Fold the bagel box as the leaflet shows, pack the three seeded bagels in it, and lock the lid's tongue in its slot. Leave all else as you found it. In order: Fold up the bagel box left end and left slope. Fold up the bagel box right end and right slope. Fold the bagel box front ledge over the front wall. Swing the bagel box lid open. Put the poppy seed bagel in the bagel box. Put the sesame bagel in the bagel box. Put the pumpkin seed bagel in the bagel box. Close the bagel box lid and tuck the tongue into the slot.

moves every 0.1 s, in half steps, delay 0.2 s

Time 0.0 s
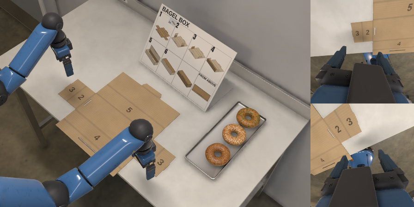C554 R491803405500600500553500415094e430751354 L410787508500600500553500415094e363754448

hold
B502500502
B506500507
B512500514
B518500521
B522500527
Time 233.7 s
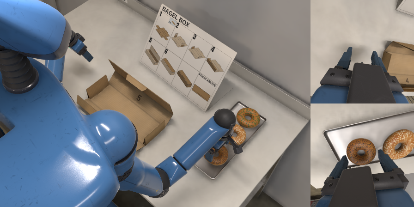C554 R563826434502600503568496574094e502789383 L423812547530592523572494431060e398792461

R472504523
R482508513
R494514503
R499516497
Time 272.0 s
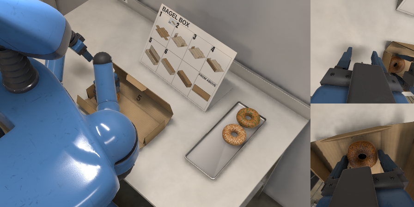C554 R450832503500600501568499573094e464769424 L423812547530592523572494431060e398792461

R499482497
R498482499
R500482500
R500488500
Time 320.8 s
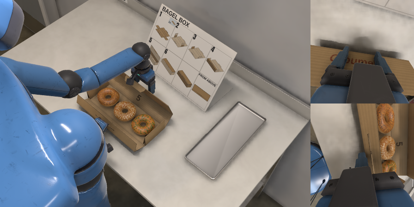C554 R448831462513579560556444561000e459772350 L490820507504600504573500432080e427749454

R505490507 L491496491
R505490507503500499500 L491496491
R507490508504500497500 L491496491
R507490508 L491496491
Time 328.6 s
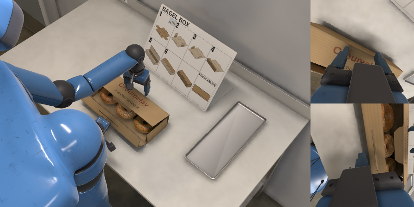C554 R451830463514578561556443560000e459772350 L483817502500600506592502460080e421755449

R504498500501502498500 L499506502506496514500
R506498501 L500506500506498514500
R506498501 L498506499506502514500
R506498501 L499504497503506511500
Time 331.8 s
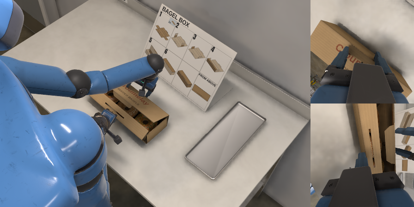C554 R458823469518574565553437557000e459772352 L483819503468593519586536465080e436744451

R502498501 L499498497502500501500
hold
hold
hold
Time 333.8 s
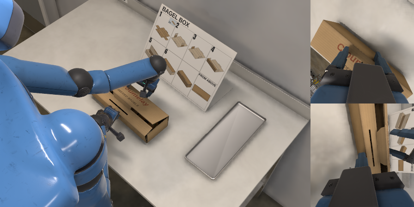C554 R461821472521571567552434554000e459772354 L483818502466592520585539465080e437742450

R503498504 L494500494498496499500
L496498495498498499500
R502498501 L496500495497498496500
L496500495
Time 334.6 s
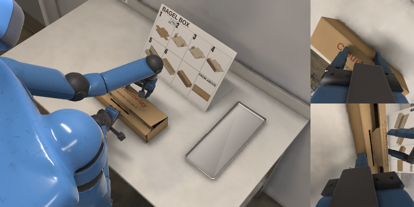C554 R462822473521571567551433554000e459772354 L482818501469593518588535468081e434746449

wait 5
R504498502 L497500496499496502500
R505498503 L496500495499492502500
R504498505 L496498495498492499500
R504498505 L496498495498492499500
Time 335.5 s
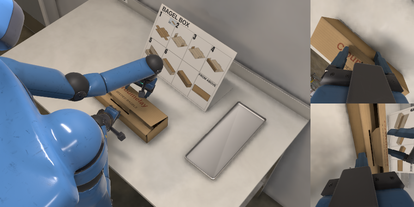C554 R462822473521571568551433554000e459772354 L481819501468593517588536469081e434746449

R504498505 L496498495498492499500
L497498496498492499500
R504498502 L497498496
L499498497499498502500
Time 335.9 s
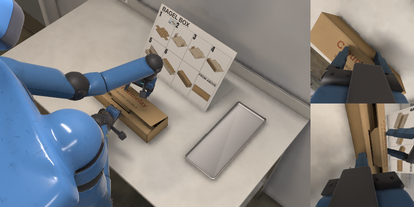C554 R463822474522571567551433554000e459771355 L481819501468594515591534475081e434746450

hold
hold
hold
hold
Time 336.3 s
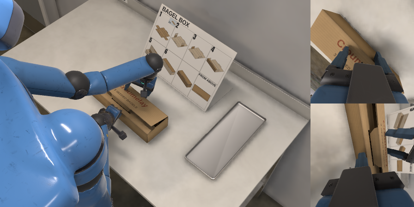C554 R463821474522571568551433554000e459771355 L481819500468594514591535478080e434745450

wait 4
R498500499 L496500498498502499500
L496500498499502497500
L496500498499500497500
L499500497497500496500
L499500497498500495500
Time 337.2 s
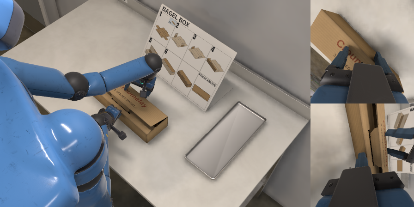C554 R463822474522571568551433554000e459771355 L481819500469594514592533477080e433746450

L498502499498500495500
hold
L498500499
hold
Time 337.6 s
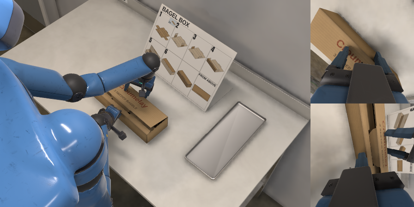C554 R463822474522571568551433554000e459771355 L481819500473595513593530478080e431748449

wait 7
R501498498
R499498497
L496500498499502497500
L496502500
L496502500497500496500
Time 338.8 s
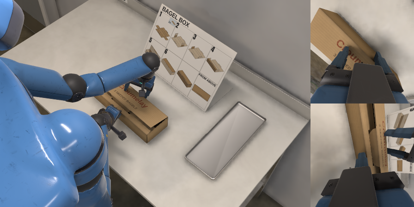C554 R463821474522571568551433554000e459771355 L481819500473595512593530478080e431748449

L496504500497500496500
L498502499497502496500
L498502499497502496500
L498502499500500496500
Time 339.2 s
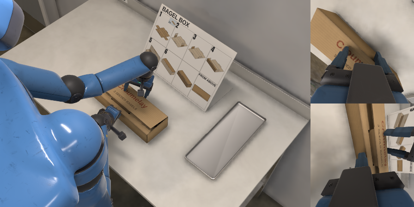C554 R463821474521571568551433554000e459771355 L480819500476596512594526477080e430749449

L498502499500500496500
L497504496497500496500
L499504497497502496500
hold
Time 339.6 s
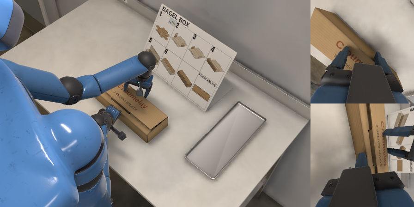C554 R463822473522571568551433554000e459771355 L480820500479597511595523477080e428751449

hold
hold
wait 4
L497502496498500499500
L497504496499500497500
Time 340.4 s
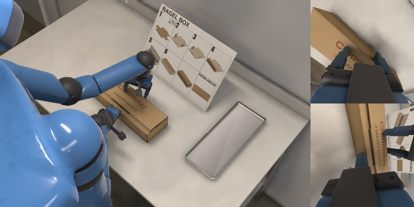C554 R463822473522571567551433554000e459771355 L480820500481598511595521476080e427751449

L496504498499500497500
L496506498497500496500
L496506498497500496500
L499506497497500496500
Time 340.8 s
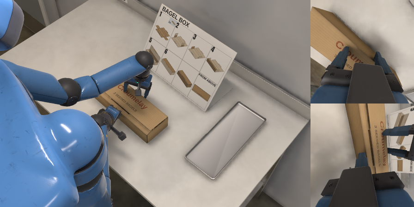C554 R463822473522571567551433554000e459771355 L480820500482598510595520477080e426752448

L499506497
L499506497499502497500
hold
L498506499499500497500
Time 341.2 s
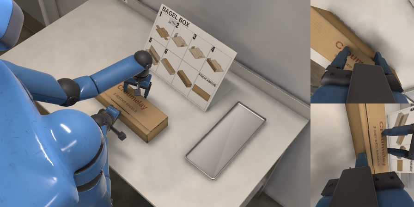C554 R463822473522571567551433554000e459771355 L480820500484598509596517476080e426753448

hold
hold
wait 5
R498500499
R496500495
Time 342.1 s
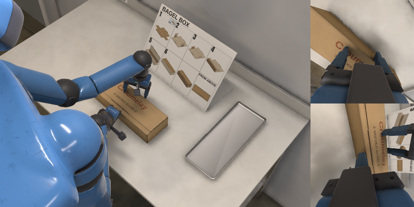C554 R463822473522571568551433554000e459771355 L480820500485598509596517476080e425753448

R494498494
R493500492
R495500493
R494500494
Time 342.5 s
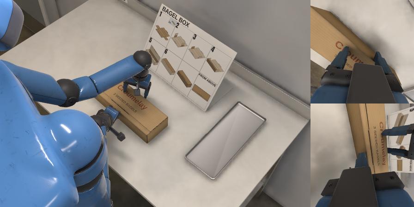C554 R462821472522570568551433553000e459772354 L480820500485598509596517476080e425753448

L500504500
L500502500
L501500503
L501498503
L501496503
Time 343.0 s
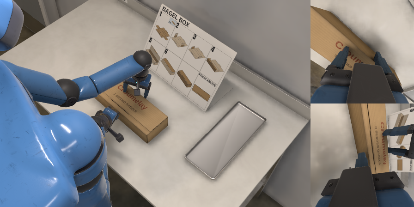C554 R461821471522570568551433553000e459772353 L480820500485598509596517476080e425753448

L503494504
L504494502
R501500498 L504494502
hold
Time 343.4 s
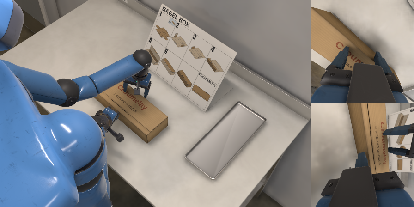C554 R461821471522570568551433553000e459772353 L481820501486599509596516476080e425753448

hold
hold
hold
hold
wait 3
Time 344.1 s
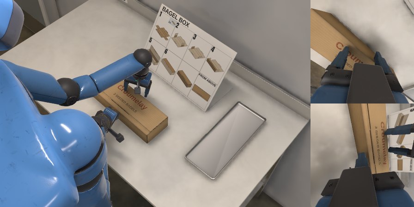C554 R461821471522570568551433553000e459772353 L481819501486599509596516476080e425753449

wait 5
R492478480 L499468506502510496505
R491456457500500500517 L492440516504518493507
R510454442493504501500 L466446521505518491500
R534460436485506499533 L439464524504518493509
R545462436482506500500 L430474526502518492500
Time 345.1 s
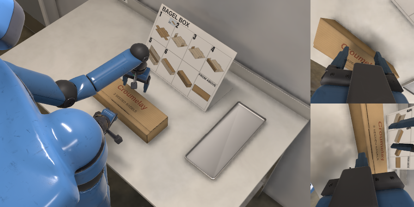C554 R460815465522571567552433554000e460772348 L480811504491599512594513468083e423754448

R547460437479508500540 L427476527502518492500
R547460437479508500500 L429476528504518493500
R550462436482508500522 L429476528504516493505
R557470440484506501500 L430474526504516493500
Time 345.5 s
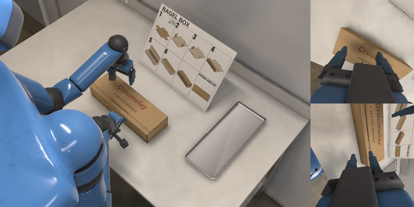C554 R470806451525580555555441560046e461772340 L464805509499599515589508456089e411761445

R560478446487506500511 L431474524504516493500
R561482449487506500500 L427480522504514493500
R563482450487504500511 L423484522506512494500
R563478450487504500500 L420484523506512494500
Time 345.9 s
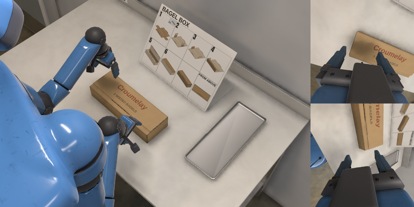C554 R482800438527585545557448564072e460772335 L448799515507598518583504445094e401765443

R564476448488506498510 L422484524506512494500
R564476448489506499500 L421484521506512494500
R559480452489504499500 L422486520504512493500
R537488472 L421482521504512493500
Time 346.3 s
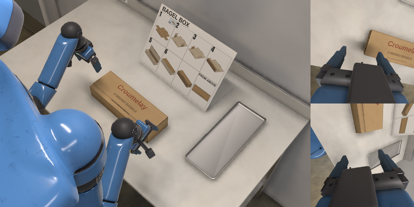C554 R496795427528589536560454566094e458772334 L431795520514597521578502437094e392768441

R514496491496502500500 L425480521506510494500
L454488514504506497500
hold
L500500500
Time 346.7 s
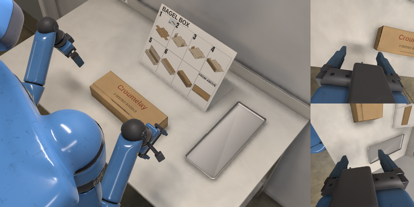C554 R502793421528591532561458567094e457772335 L414792524522595522572500431094e386769440

hold
hold
hold
hold
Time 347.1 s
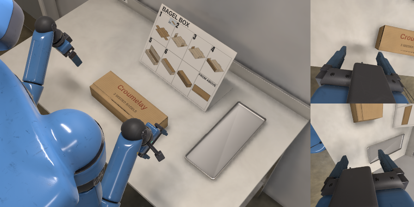C554 R503793422528591532561458567094e457772336 L414792524521595522572500430094e385769440

hold
hold
hold
hold
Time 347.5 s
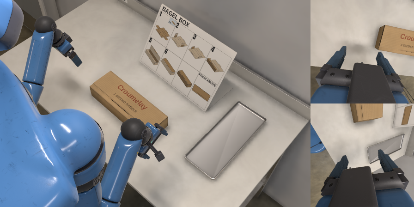C554 R502793422528591532561458567094e457772336 L413792524521595522572500430094e385769440

hold
hold
hold
hold
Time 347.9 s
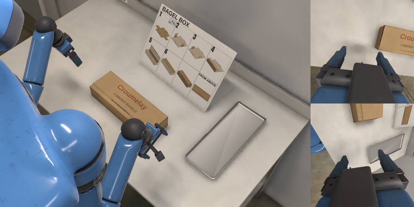C554 R503793422528591532561458567094e457772336 L414792524521595522572500431094e385769440

hold
hold
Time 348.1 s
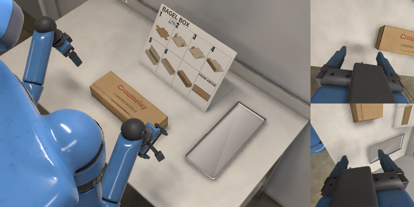C554 R502793422528591532561458567094e457772336 L413792524521595522572500431094e385769440

hold
hold
hold
hold
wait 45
done
